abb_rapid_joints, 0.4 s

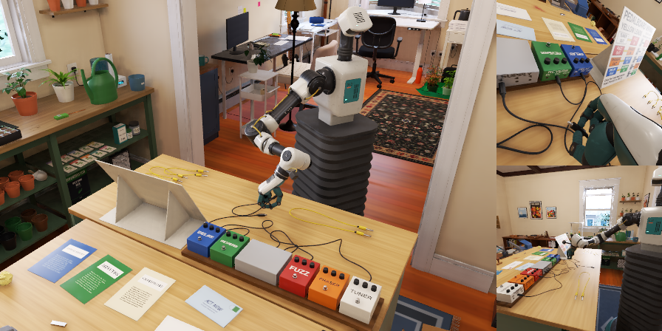R joints -6 55 106 23 -104 118, 337 -559 102, 13 5 -99, -30 -95 -9, 1, tips 19 35 106, 19 56 108, 6 45 63, -10 43 56, -22 41 51. Torso joints 430. Base. Camera 1558 -1224 1051, -80 37 -48, 42 91 0
MoveAbsJ [-6.1,54.9,105.7,23.4,-103.8,118.1], vmax, fine, tool0;
g_MoveTo 0.9;
Set_thumb [18.7,34.7,106.2];
Set_index [18.6,56.1,107.7];
Set_middle [6.4,45.0,62.9];
Set_ring [-10.1,43.2,55.6];
Set_little [-21.8,41.4,51.0];
Set_torso [430.0];
Set_base [0.0,0.0,0.0];

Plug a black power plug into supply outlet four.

MoveAbsJ [-6.5,55.4,105.8,23.9,-103.6,118.5], vmax, fine, tool0;
g_MoveTo 0.4;
Set_thumb [19.6,41.1,103.7];
Set_index [20.0,49.6,104.5];
Set_middle [6.4,44.8,63.5];
Set_ring [-10.2,43.5,55.3];
Set_little [-21.3,41.4,51.0];
Set_base [73.8,19.1,0.1];
